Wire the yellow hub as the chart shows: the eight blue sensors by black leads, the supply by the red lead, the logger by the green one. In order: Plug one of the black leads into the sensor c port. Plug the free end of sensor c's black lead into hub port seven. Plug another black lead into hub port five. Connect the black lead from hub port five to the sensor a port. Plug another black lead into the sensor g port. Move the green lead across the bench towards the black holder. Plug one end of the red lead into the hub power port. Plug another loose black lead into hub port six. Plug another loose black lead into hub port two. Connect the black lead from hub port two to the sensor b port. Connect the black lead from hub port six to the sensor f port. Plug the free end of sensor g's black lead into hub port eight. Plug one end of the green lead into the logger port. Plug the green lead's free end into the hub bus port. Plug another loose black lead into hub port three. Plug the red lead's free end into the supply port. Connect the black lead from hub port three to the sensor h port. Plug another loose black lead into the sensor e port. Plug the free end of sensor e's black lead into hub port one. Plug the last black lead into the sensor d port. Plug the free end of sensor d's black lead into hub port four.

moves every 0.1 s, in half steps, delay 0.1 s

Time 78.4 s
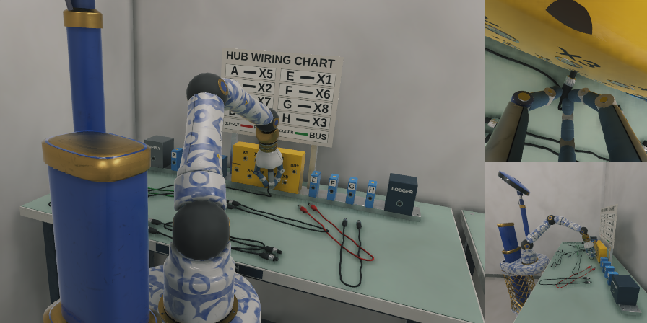C518 R533621571515594531589501454007t500485646i507508644m494506643e483537487

Rt500512494i491490493m507493494
Rt500513493i489489491m509492493
Rt500515492i487488490m511491492
hold
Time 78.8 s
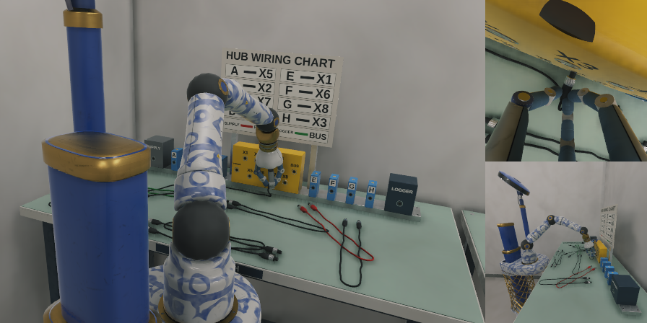C518 R533621571515594531589501454007t500485646i506508644m494506643e483537487

hold
hold
hold
R503494504
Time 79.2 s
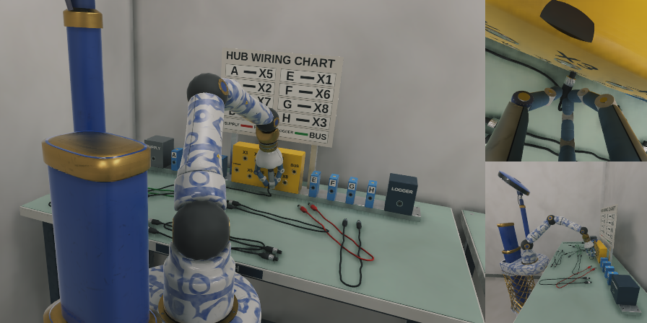C518 R533621571515594531589501454006t500485646i506508644m494506643e483537487

R503490506t500521488i480484483m518486485
R503488508t500523487i479483481m520485483
R506490509t500524486i478482480m521485482
R508494511
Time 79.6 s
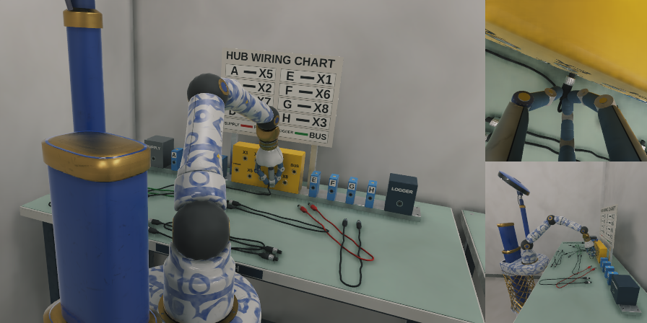C518 R533620571515594530589501454006t500486646i505508644m494506643e483537487

R508496513
R509498515
R509498517
R509498517
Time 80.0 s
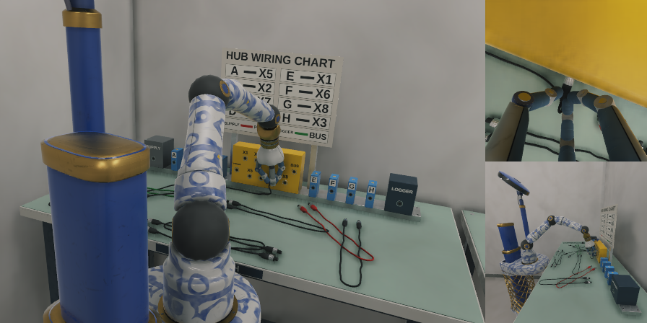C518 R534619573514594530589501454006t500486645i504509644m494507643e484538488

R508496513
hold
R508498509m523485481
R505500503
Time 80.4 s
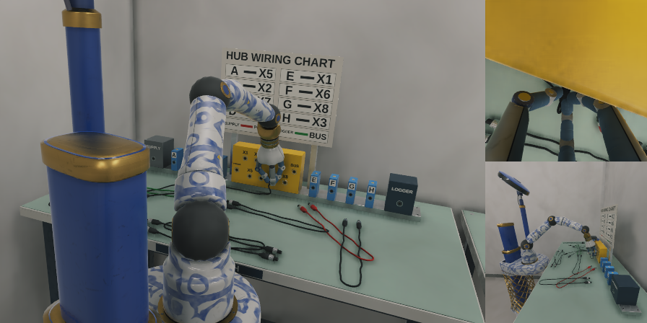C518 R534619573514594530589501454006t500486645i503509643m493506643e485539489

R502500500
R499500496
R499500494
hold
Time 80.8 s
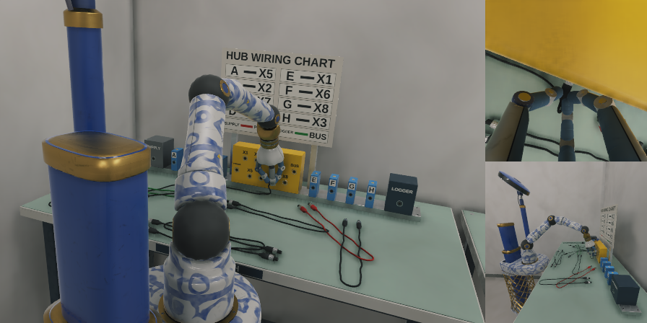C518 R534619573515594531589501454006t500486645i504508644m494506643e484538488

hold
hold
hold
hold
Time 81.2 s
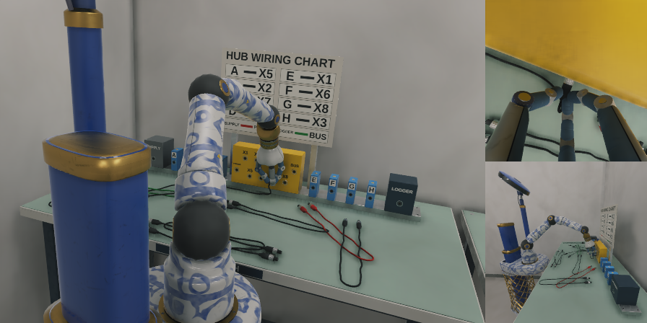C518 R534619573515594531589501454005t500486645i504508644m494506643e484537487

hold
hold
hold
hold
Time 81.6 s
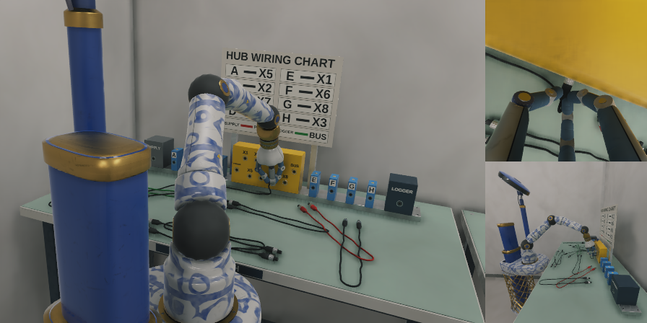C518 R534619573515594531589501454005t500486645i504508644m494506643e484537487

hold
hold
hold
hold
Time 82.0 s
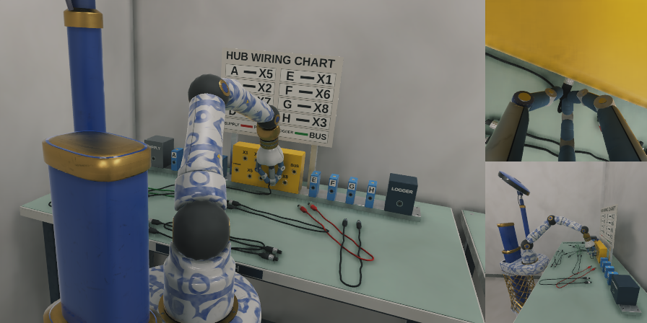C518 R534619573515594531589501454005t500486645i504508644m494506643e484537487

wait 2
R500498498t500516492i485487488m515489489
Rt500504499i496497498m504497498
Rt500499500i501500500m499500500
R500496498t500499500i501501500m499501500
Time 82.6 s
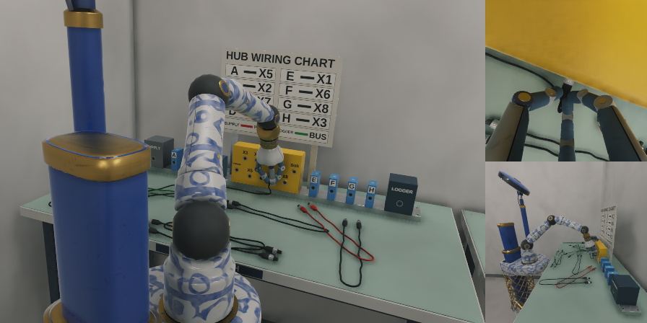C518 R534619573515594531589501454007t500485646i505508645m494506644e484537487

R499494494t500498499i501501499m498501499
R496486491t500498499i501502499m498501500
R494470487500498500500t500495500i507503501m494503501
R491454483498490498500i509502502m492503503
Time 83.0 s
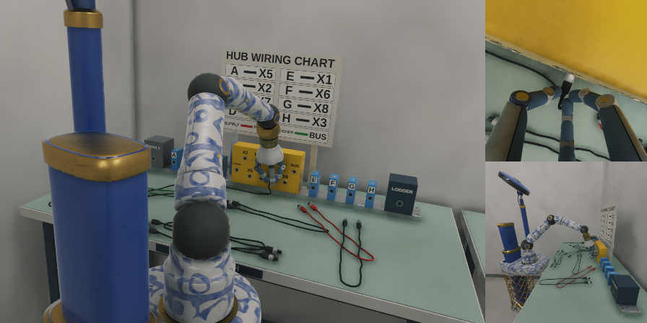C518 R533617571515594531589501454012t500482645i507510644m491507643e483535485

R485442472491460497500t500497501i509501502m492503502
R475434464485428497500i507500501m494502502
R464442456483412497500m496501501
R451458452484406499500e518468462
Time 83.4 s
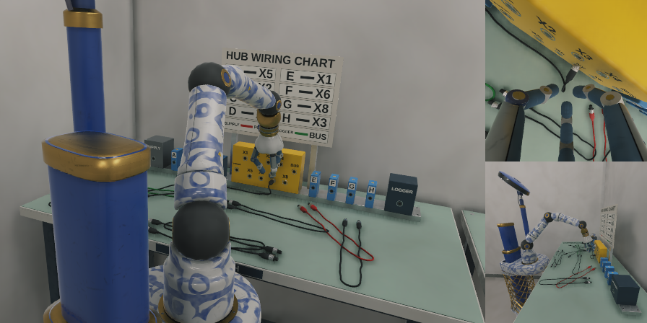C518 R529605565507596528599497487025t500479646i517511646m483511646e487527477

R442484450488406500500e512474467
R440510450491404504500e513480473
R450540458495404507500
R462560468499408508500
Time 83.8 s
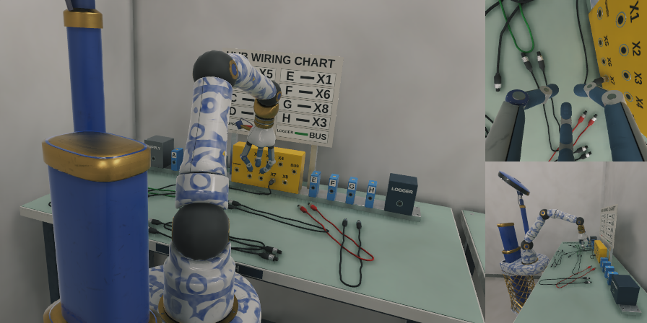C518 R518603555493597521589497545027t500479646i518511646m482511646e489523472

R476566480501422508500
R488556490503442508500
R495546497503468504500
R500534498500490502500
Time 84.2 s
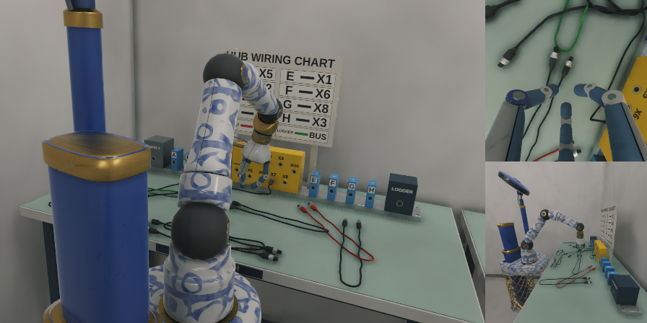C518 R512617551478597513549500587027t500479646i518511646m482511646e495526475

R498518498
hold
hold
hold
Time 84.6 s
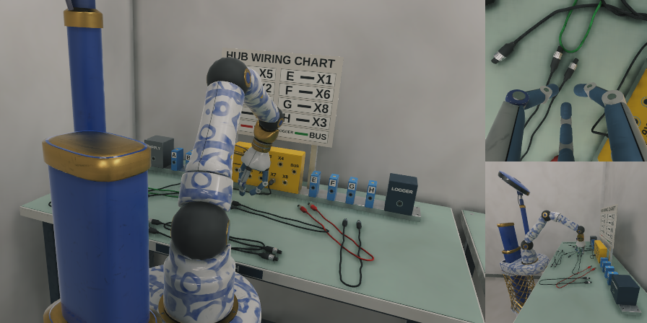C518 R512620551477597512547500588027t500479646i518511646m482511646e495527476

R502500500
hold
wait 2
R495508505
R486520511500498500500
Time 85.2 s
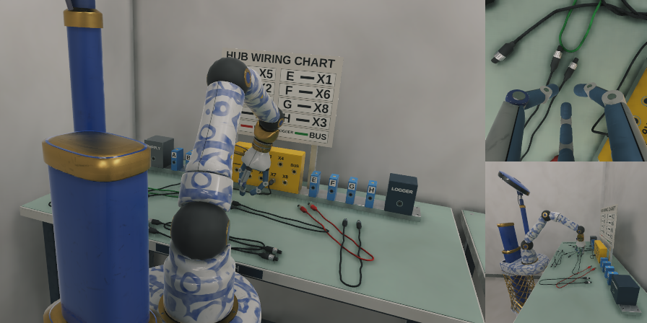C518 R512620551477597512547500588027t500479646i518511646m482511646e495527476

R478534514
R474544515
R482540511
R489532506
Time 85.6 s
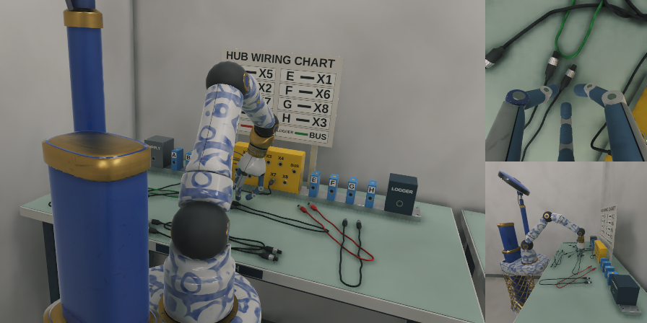C518 R509626553477597512547500588027t500479646i518511646m482511646e495530479

R496520501
R500512498
R500504500
R500502500
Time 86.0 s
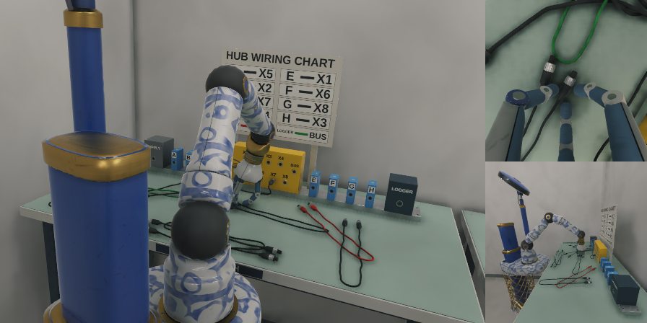C518 R507631554477597512547500589027t500479646i518511646m482511646e495531481

Rm498501501
hold
Rt500503500i499499500m500500501
R500504500496500501500t500505500i497498500m502498501
R500508502490500502500
R498510502488500502500t500505500i497498500m503498501
